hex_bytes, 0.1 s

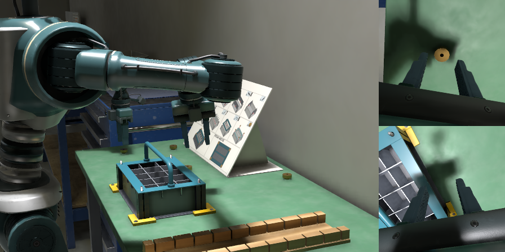R 11 378 1423, 9 98 17, 99 -10 10, 46. L -249 480 1853, 0 100 0, 41 0 -91, 46. Base. Camera 529, -1 23 97, 100 3 0

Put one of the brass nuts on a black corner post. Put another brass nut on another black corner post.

8368F78927BA86F89C95E80080080080080080095C800800800
